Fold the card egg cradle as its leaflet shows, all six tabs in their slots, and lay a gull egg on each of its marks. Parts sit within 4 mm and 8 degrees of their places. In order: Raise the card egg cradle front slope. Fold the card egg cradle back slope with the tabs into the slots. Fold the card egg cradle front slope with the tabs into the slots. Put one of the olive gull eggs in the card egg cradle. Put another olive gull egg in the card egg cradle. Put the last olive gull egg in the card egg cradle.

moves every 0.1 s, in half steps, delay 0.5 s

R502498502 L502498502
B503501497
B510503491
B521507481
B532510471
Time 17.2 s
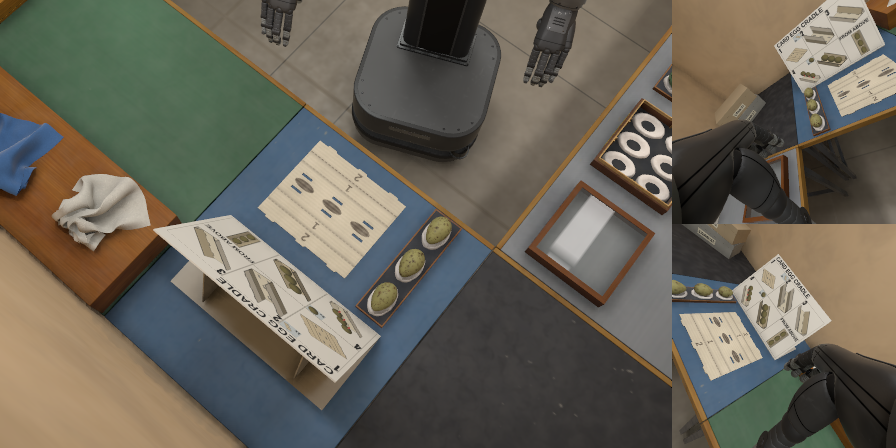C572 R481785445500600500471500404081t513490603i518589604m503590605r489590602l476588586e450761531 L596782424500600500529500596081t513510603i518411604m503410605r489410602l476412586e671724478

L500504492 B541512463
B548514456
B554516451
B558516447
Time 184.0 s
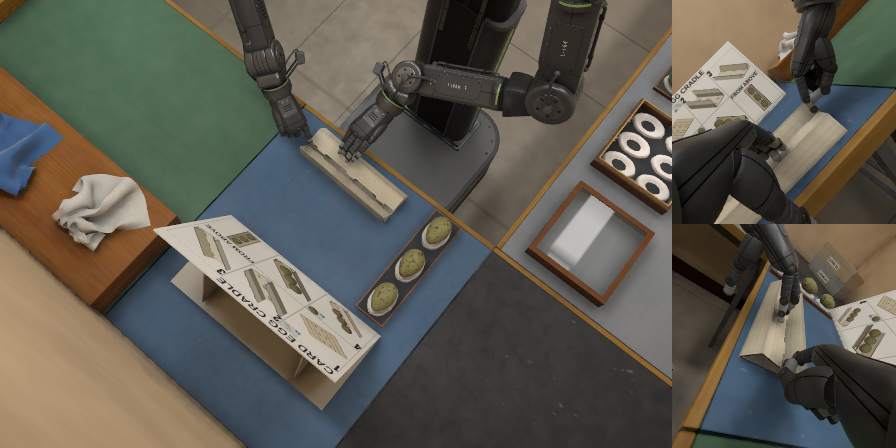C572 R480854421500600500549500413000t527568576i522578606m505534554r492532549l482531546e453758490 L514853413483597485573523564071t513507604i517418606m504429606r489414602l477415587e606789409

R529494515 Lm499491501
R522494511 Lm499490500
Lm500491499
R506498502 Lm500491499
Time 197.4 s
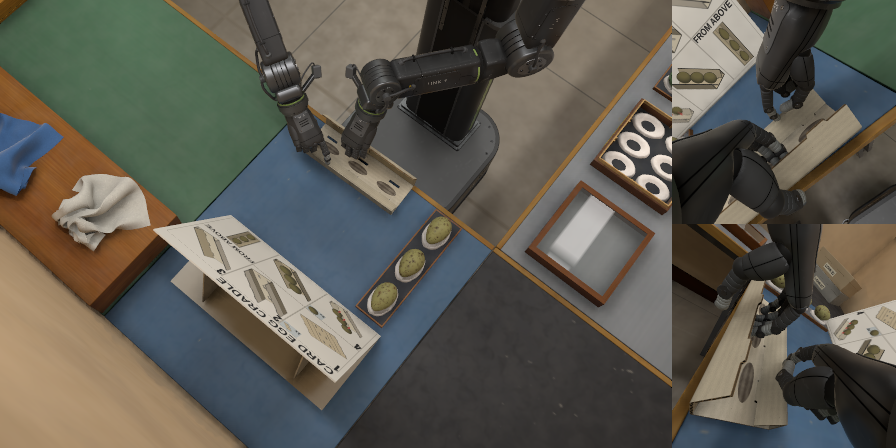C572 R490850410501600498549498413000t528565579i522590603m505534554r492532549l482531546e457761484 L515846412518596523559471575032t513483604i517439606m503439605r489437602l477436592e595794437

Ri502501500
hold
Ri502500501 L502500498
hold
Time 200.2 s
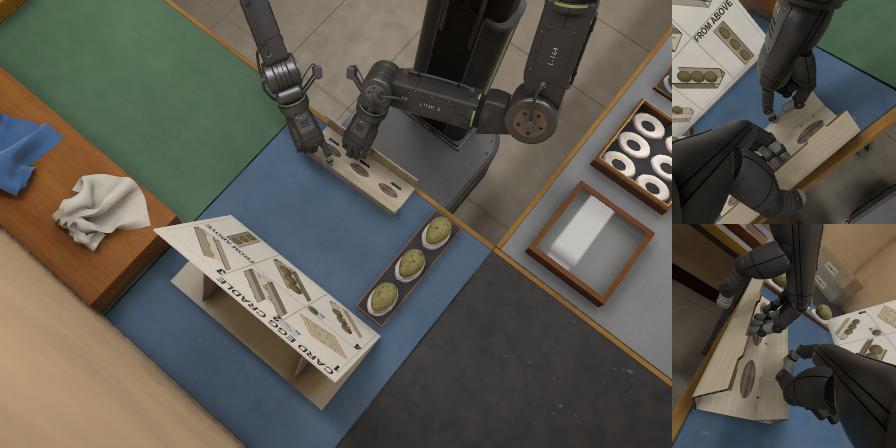C572 R490851409501600499549499413000t528565579i525594601m505534554r492532549l482531546e457761483 L516846412518596523559471575032t513483604i517439606m503439605r489438602l477436592e593783396

Li500506500m500505500r500505500l500505500
Lt499496500i500506500m500505500r500505500l500506500
Lt499496500i500506500m500505500r500505500l500506500
Ri498490504 Lt500496500i500507499m500505500r500505500l500506500
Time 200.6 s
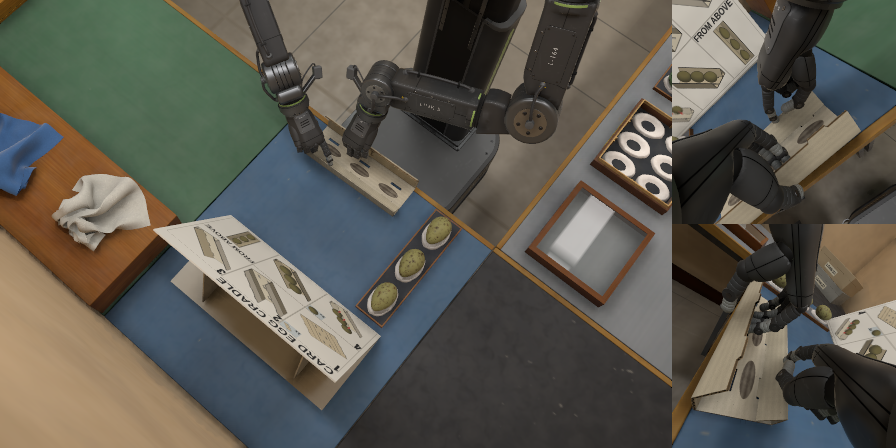C572 R490851409501600499549498413000t528565579i525594601m505534554r492532549l482531546e457761484 L516846412518596523559471575019t513477604i517446606m503445605r489444602l477442592e593783396

Lt500495500i500505499m500505500r500505500l500506500
Lt500495500m500505500r500505500l500505500
Ri498489503 Lt500499500m500501500r500506500l501504500
Lt502484493i499509496m500503497r500507500l501505500
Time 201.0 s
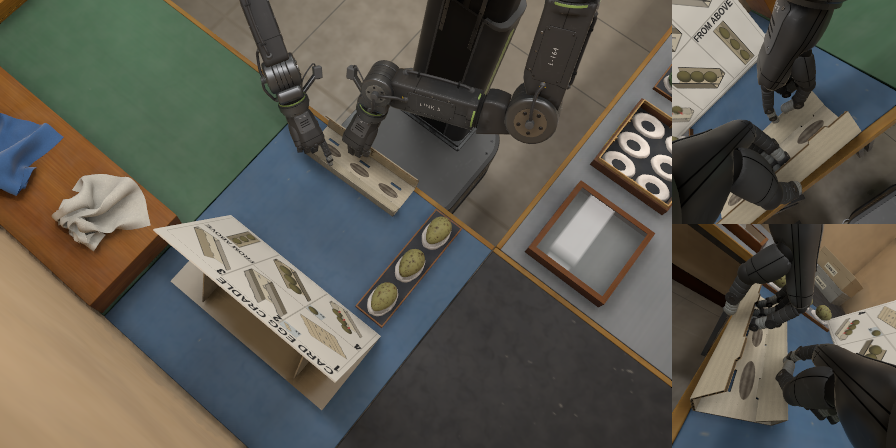C572 R490850409501600499549498413000t528565579i525593601m505534554r492532549l482531546e457761483 L516846412518596523559471575009t513473604i517452606m503450605r489449602l476448592e593783396

Lt504471484i498517491m501507495r501507498
Ri498491503 Lt506463476i498521488m501509494r502507496l501504499
Ri498490503 Lt506464477i498520489m501508496r502508496
Lr501507497l501503499
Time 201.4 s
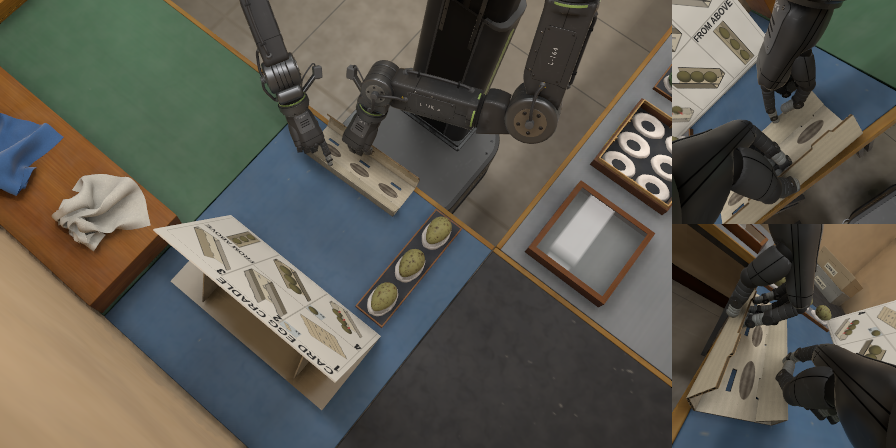C572 R490850409501600499549498413000t528565579i524593602m505534554r492532549l482531546e457761484 L516846412518596523559471575001t512470605i518456606m503456606r489456603l476456592e593783396

Lr501506497
Li498520489r501507496
Ri498490502 Ll502503499
hold
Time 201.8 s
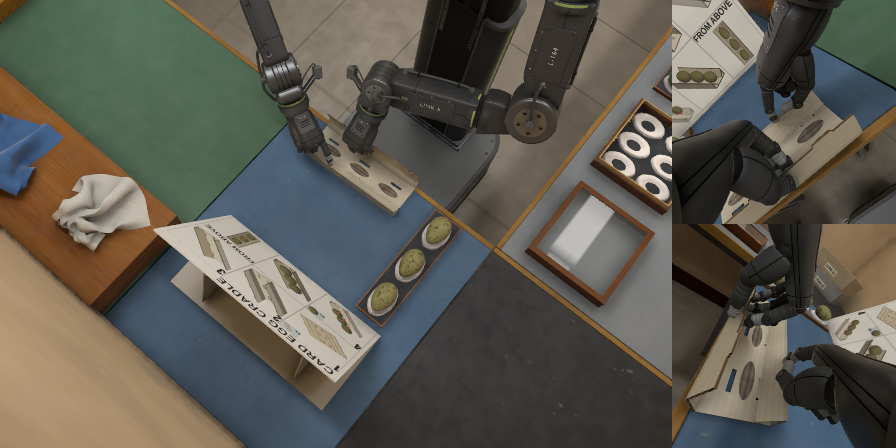C572 R490850409501600499549498413000t528565579i524593602m505534554r492532549l482531546e457761484 L516846412518596523559471575000t513468604i518459605m504458603r490458603l477458592e593783396

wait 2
Ri498489503
hold
Ri498488503 L500500502r503508496
hold
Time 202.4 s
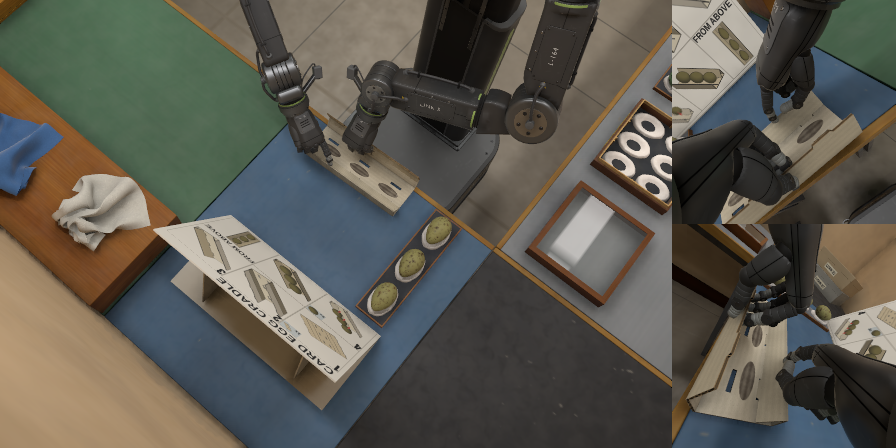C572 R490850409501600499549498413000t528565579i524593601m505534554r492532549l482531546e457761483 L516846412518596523559471575000t513468604i517459605m506458604r488459602l477459592e593783396

Ri498488504
Ri498488504 Lr501507496
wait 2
Ri498489503 L498500500504498496500
L498502500508498492500
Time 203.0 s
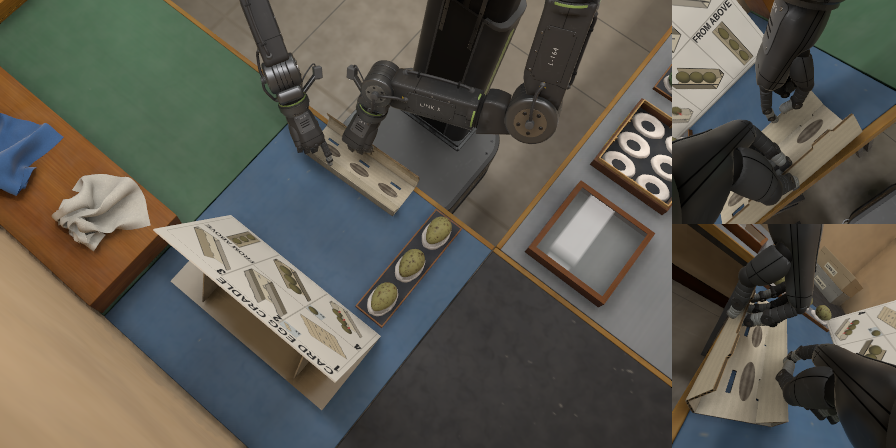C572 R490850409501600499549498413000t528565579i524592602m505534554r492532549l482531546e457761483 L516846412518596523559471575000t513468604i517459605m506458604r490459602l477459592e593783396

L498504500513498489500t505464478l502503498
L500504500515500487500e480492491
L500504500517500487500
L500506498517500485500e477486483
L500506498517498485500
L500506500517498485500e473484481
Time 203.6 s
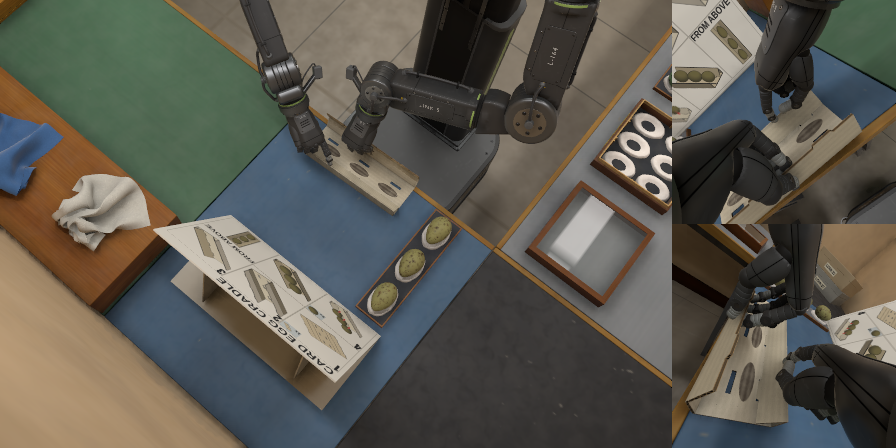C572 R490850409501600498549498413000t528565579i524592602m505534554r492532549l482531546e457761484 L515847412520595526559468574000t513468604i517459605m506458604r489459602l477459592e592782396

L502506502515498487500t505464477m498506497l502501500
Ri498490503 L502506504513500489500e479484483
L504508504510500490500m499505498r502507496
L506508504510500492500m501503499l501501499e483486485
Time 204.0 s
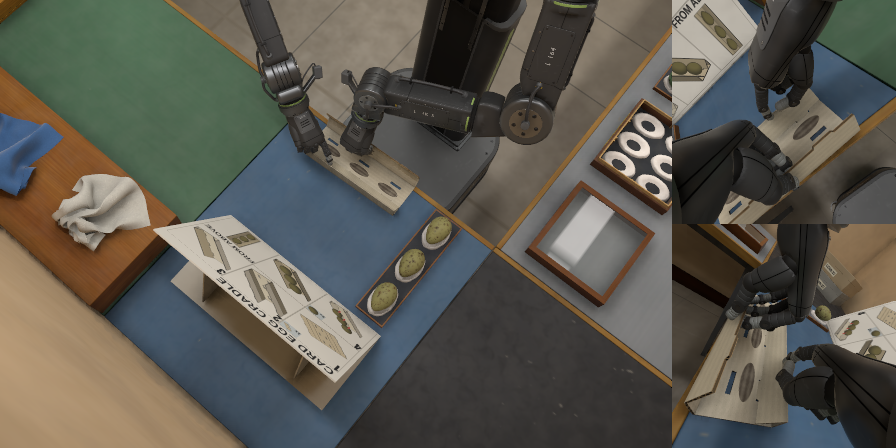C572 R490850409501600498549498413000t528565579i524592602m505534554r492532549l482531546e457761484 L515847412526590534556457571000t513468604i517459605m506458604r489459602l477460591e589781394

L508510506510500492500e485488487
L508510506510498490500e483486487
L508510506510498490500m500504498r501506497l499500500e482488489
L506510506510500490500e482490491
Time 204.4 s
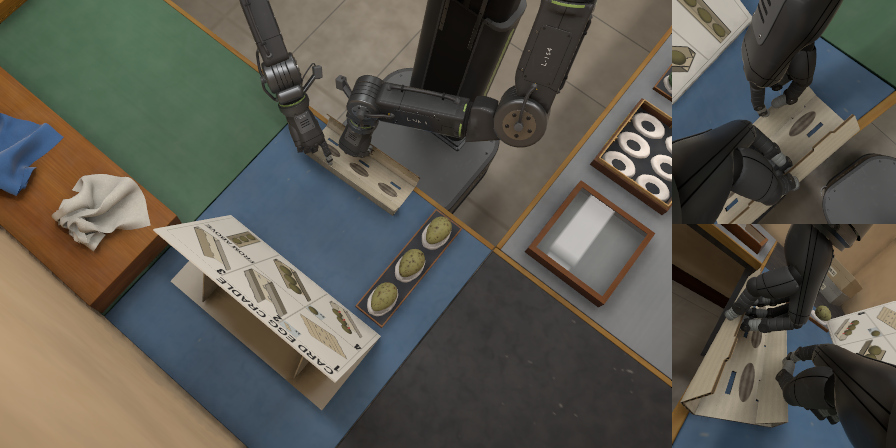C572 R490850409501600498549498413000t528565579i524592602m505534554r492532549l482531546e457761484 L516848413531586540553449568000t513468604i517459605m503458604r489459602l478460592e586779392

L506510506510500490500e482490493
L508510508510500490500e482490493
L508510506510500490500e482490493
L506510506510500492500e482490495
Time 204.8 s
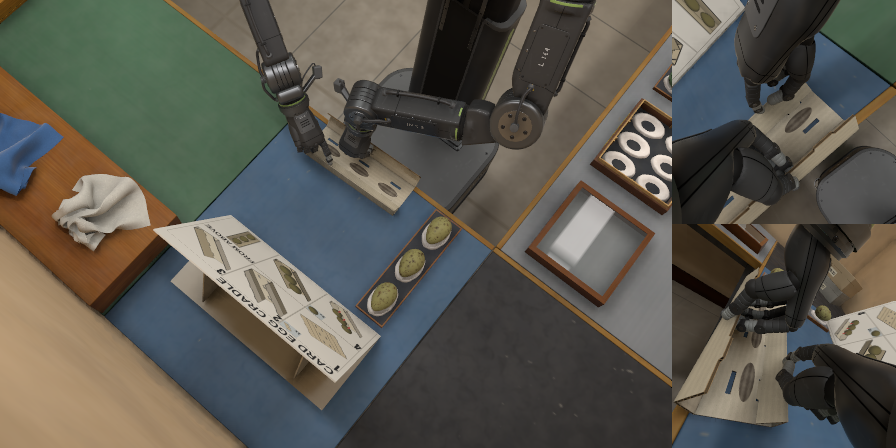C572 R490850409501600498549498413000t528565579i524592602m505534554r492532549l482531546e457761484 L516849413534583545551444565000t513468604i517459605m504458604r490459602l478461591e584777390

L506510506508500492500e482490495
L508510506508500492500e482490497
L508512506508500492500e482492497
Ri497491503 L510514506510500490500e484492499
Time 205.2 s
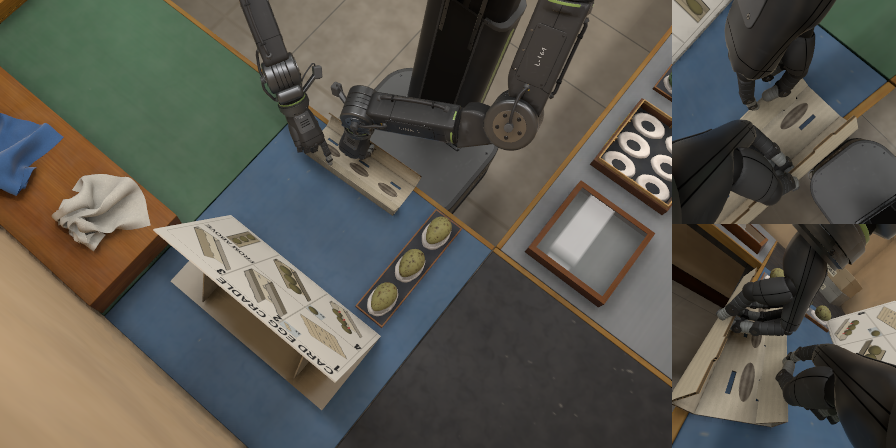C572 R490850409501600498549498413000t528565579i524592602m505534554r492532549l482531546e457761484 L517849414538578549549438561000t513468604i517459605m503458604r489459602l477461591e581775388

L510514506e486496501
L510514506506498494500
L510514506504498494500m501504499r502507496
Ri497490503 L510514508504500494500
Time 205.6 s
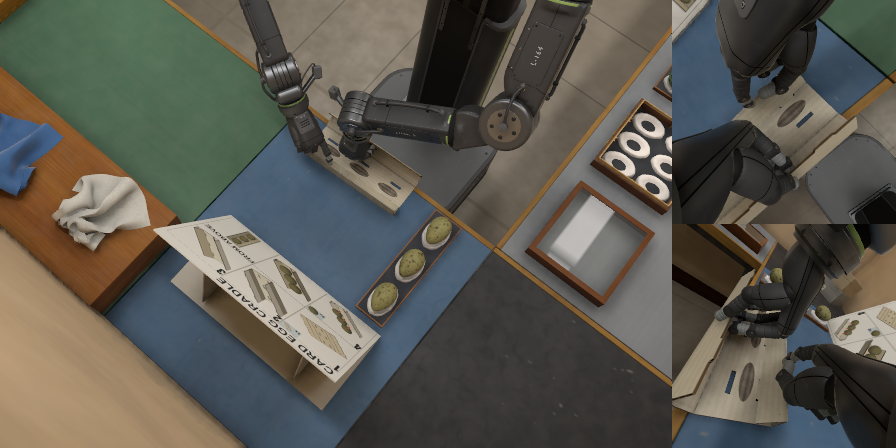C572 R490850409501600498549498413000t528565579i525592602m505534554r492532549l482531546e457761484 L517850415541574553546433558000t513468604i517459605m503458604r489459602l477461591e578773387

L510514508504500494500
L510514508504500496500
L508512506
L508510506
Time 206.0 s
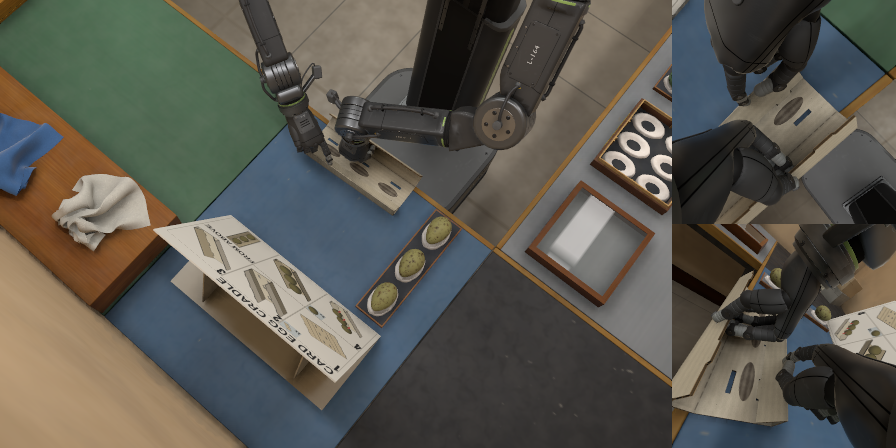C572 R490850410501600498549498413000t528565579i525592602m505534554r492532549l482531546e457761484 L517852415543571555544430556000t513468604i517459605m503458604r489459602l477461591e577773387

L508508506502500498500
hold
hold
hold
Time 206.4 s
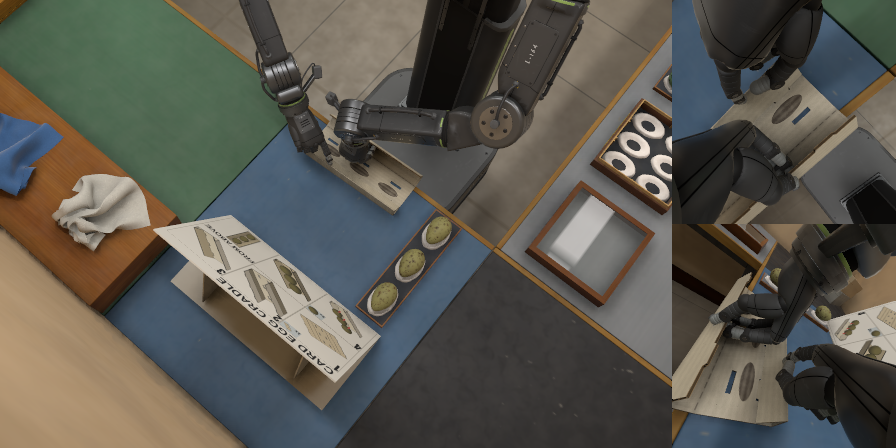C572 R490850410501600498549498413000t528565579i524592602m505534554r492532549l482531546e457761484 L517853415544569557543428555000t513468604i517458605m504458604r489459602l477461591e576773388

hold
R498506502
R498504502
R498504500 L508504504
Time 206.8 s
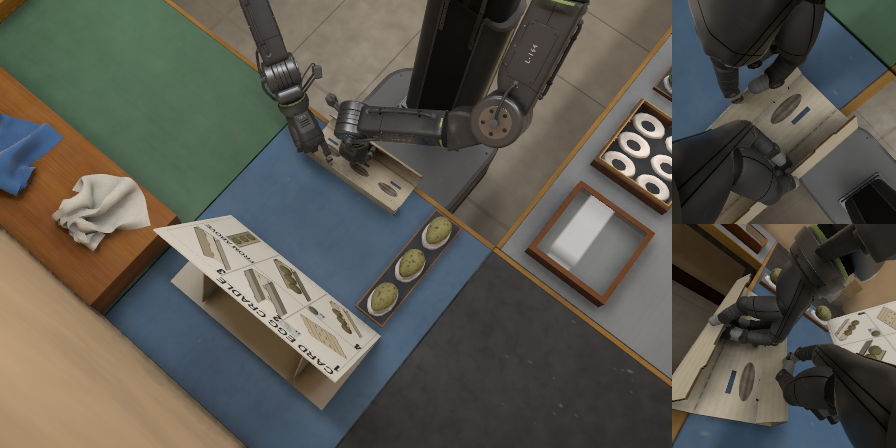C572 R490850410501600498549498413000t528565579i524592602m505534554r492532549l482531546e457761484 L518854415544569557543428554000t513468604i517459605m504458604r489459602l477461591e576773388

R498506498 L506504502
R496506496 L504504498
R494506496i496491502 L502504496
R490506492i496492502 L500504492
R487506487 L497504488
R483506483 L493504484
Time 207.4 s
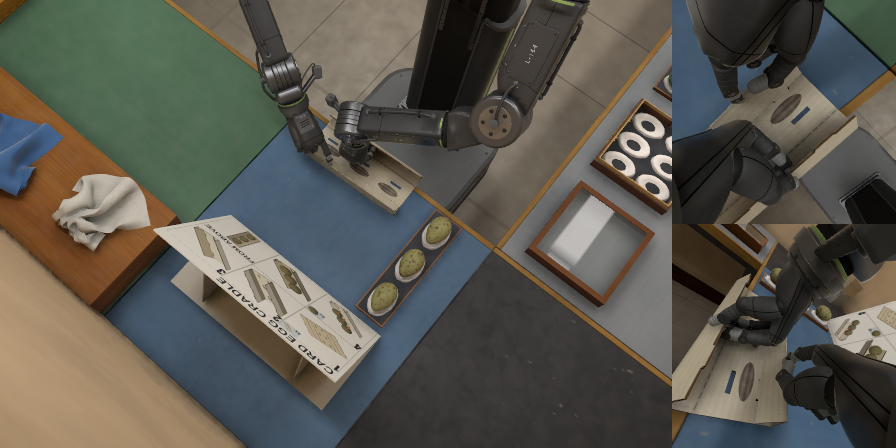C572 R490850409501600499550498413000t528565579i525591602m505534554r492532549l482531546e457761483 L518854415544569557543427554000t513468604i517459605m504458604r489459602l477461591e576773388

R481506481i495494502 L489504479t504463477r501506497
R479506479i496495501 L487504477
R479506477 L485504477
R481506477i496496501 L485504477
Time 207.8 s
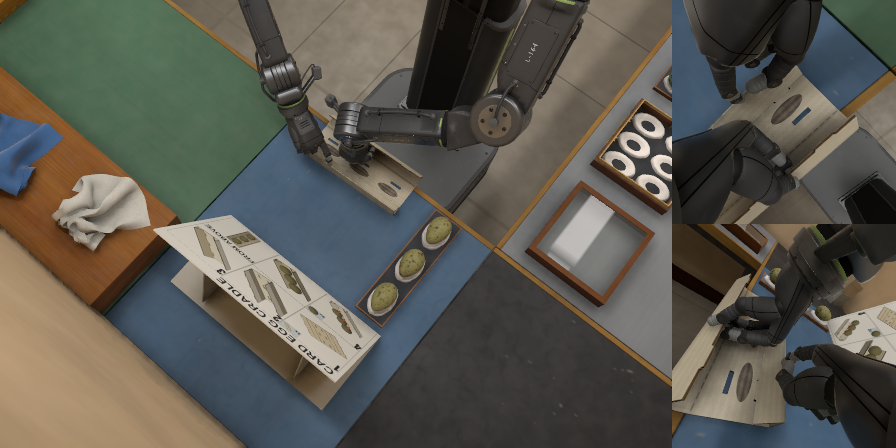C572 R490850409501600499550498413000t528565579i525590602m505534554r492532549l482531546e457760483 L517854415545569558543427554000t513469604i517459605m504458604r489459601l477461591e575773388

R483506477i498498501 L485502477
R485502479i499501500 L485502477
R487500477i503505499 L485502479
R489498479i504506498 L485504479
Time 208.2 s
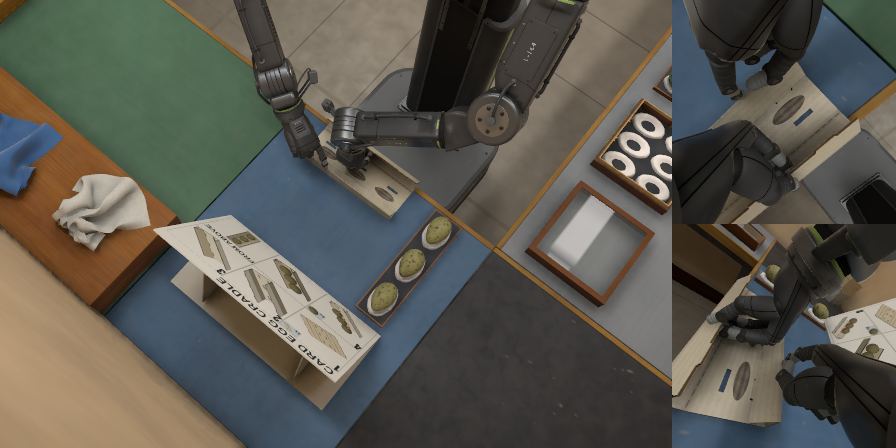C572 R487850405501600499550499413000t528565579i522588603m505534554r492532549l482531546e457759479 L515854412545568558542427553000t512469604i517460605m504459604r489460601l477460591e573772389

R487498479 L485504479
R487498479 L487504477
R487498477 L487504477
R485498479 L487504477
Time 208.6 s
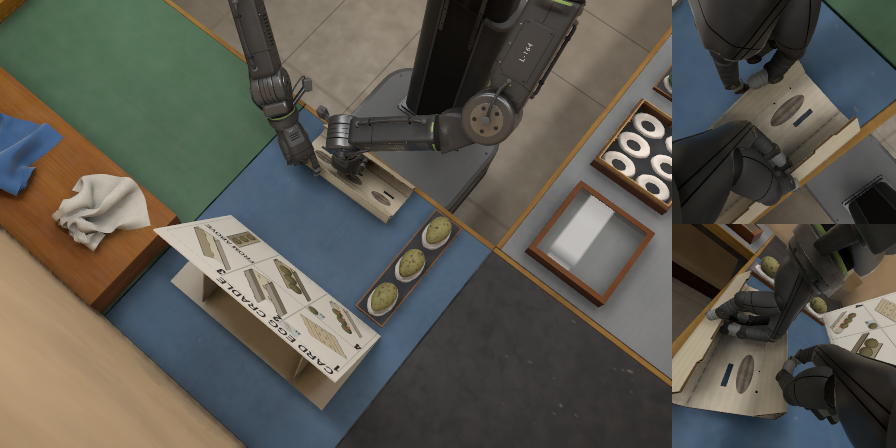C572 R485851402500600500549500413000t528565579i520587604m505534554r492532549l482531546e459760477 L513854408545568558542427553000t512469604i517460605m504459604r489460601l477460591e571772389

R483498479 L487504477
R485500481t500501501 L487504479
R485500481 L487502479
R489500483 L489502481
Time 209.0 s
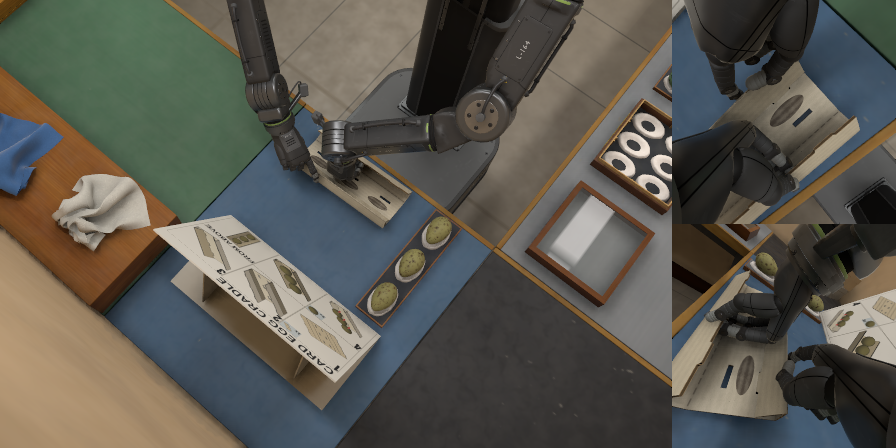C572 R482851399500600500549500413000t528565579i524592602m505534554r492532549l482531546e461761475 L510854405545568558542427553000t512469604i517460605m504459604r489460601l477460591e568771390

R491500486 L491500484
R493500488 L491500486
R492500490t500499501 L493500488
Rt500499500
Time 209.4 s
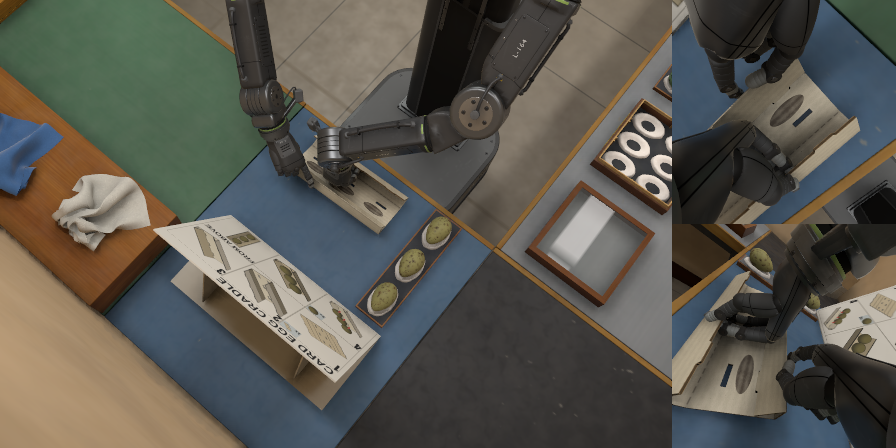C572 R480851396500600500549500413000t528566579i524592602m505534554r492532549l482531546e462762474 L508854402545568558542427553000t512469604i517460605m504459604r489460601l477460591e566771391

hold
Li498518490m500502499r502507497
hold
hold
